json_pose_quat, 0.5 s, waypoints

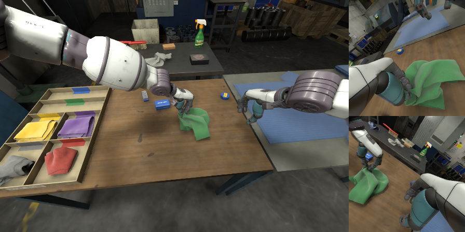R 542 -355 968, 0 0 -100, 100 3 0, 44, tips 21 26 153, 30 90 154, 6 90 154. L 684 -107 864, 0 0 -100, -48 88 0, 0, tips 22 -48 153, 31 -68 155, 6 -67 154. Base. Head -6 50. Camera 204 -7 1408, 63 -6 -77, -10 -100 0
{"right": {"position": [0.542, -0.355, 0.968], "rotation": [0.000, 0.697, 0.717, 0.002], "gripper": 0.044, "thumb": [0.021, 0.026, 0.153], "index": [0.030, 0.090, 0.154], "middle": [0.006, 0.090, 0.154]}, "left": {"position": [0.684, -0.107, 0.864], "rotation": [0.002, 0.249, -0.968, 0.000], "gripper": 0.000, "thumb": [0.022, -0.048, 0.153], "index": [0.031, -0.068, 0.155], "middle": [0.006, -0.067, 0.154]}, "base": [0.000, 0.000, 0.000], "head": [-0.099, 0.881]}

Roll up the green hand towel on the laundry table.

{"right": {"position": [0.538, -0.350, 0.965], "rotation": [0.001, 0.709, 0.705, 0.001]}, "left": {"position": [0.690, -0.104, 0.863], "rotation": [0.001, 0.215, -0.977, 0.000], "thumb": [0.024, -0.074, 0.142], "index": [0.029, -0.050, 0.147], "middle": [0.006, -0.060, 0.150]}}
